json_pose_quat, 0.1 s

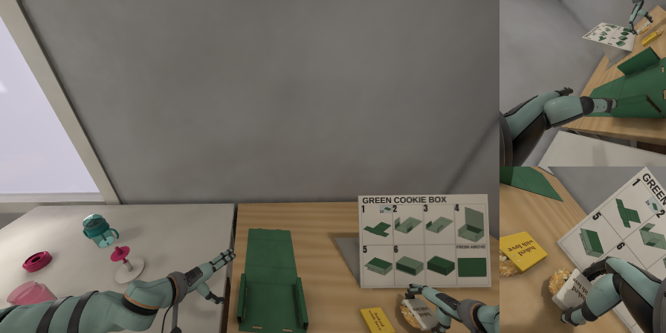R 418 -421 806, 0 -1 -100, 98 19 0, 58, tips 13 4 105, 18 74 106, 3 74 105. L 410 152 856, 30 -22 -93, -75 55 -37, 81, tips 68 -26 87, 22 -120 81, 4 -129 86. Base. Camera 161 11 1382, 87 11 -48, 12 -99 -2
{"right": {"position": [0.418, -0.421, 0.806], "rotation": [0.004, 0.636, 0.772, -0.001], "gripper": 0.058, "thumb": [0.013, 0.004, 0.105], "index": [0.018, 0.074, 0.106], "middle": [0.003, 0.074, 0.105]}, "left": {"position": [0.410, 0.152, 0.856], "rotation": [0.086, -0.446, 0.875, -0.168], "gripper": 0.081, "thumb": [0.068, -0.026, 0.087], "index": [0.022, -0.120, 0.081], "middle": [0.004, -0.129, 0.086]}, "base": [0.000, 0.000, 0.000]}

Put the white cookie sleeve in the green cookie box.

{"right": {"position": [0.417, -0.394, 0.843], "rotation": [0.003, 0.639, 0.769, -0.001], "gripper": 0.043, "thumb": [0.014, 0.023, 0.104], "index": [0.018, 0.063, 0.106], "middle": [0.004, 0.067, 0.104]}, "left": {"position": [0.409, 0.152, 0.857], "index": [0.022, -0.120, 0.082], "middle": [0.004, -0.128, 0.086]}}
